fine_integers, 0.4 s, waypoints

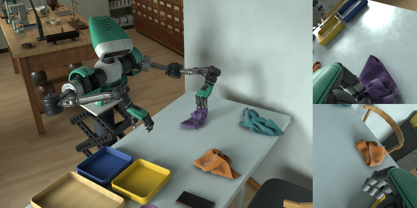R 544 -260 175, 0 0 -100, 91 42 0, 60, tips 15 9 124, 21 84 126, 4 84 125, -13 85 122, -27 87 109. L 609 214 92, 0 0 -100, 13 99 0, 0, tips 14 -48 121, 16 -61 126, 3 -57 126, -13 -50 122, -28 -53 109. Base. Camera 1501 -1344 1075, -55 69 -47, 80 59 -6
54352,-25953,17513,-16920,-26439,4,5999,1454,942,12425,2095,8434,12555,402,8447,12526,-1253,8453,12168,-2716,8707,10875,60891,21359,9196,-2056,-31339,63,0,1424,-4768,12095,1647,-6051,12615,340,-5674,12587,-1275,-5035,12191,-2780,-5259,10869,0,0,0

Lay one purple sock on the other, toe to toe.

54357,-25964,17502,-16920,-26437,2,5975,1458,1007,12424,2092,8452,12555,405,8464,12529,-1250,8496,12168,-2708,8713,10872,60623,16395,10803,-1703,-31430,94,0,1902,-7270,10686,1976,-3728,11671,461,-4583,12056,-1275,-5025,12190,-2774,-5254,10869,-4,1,0
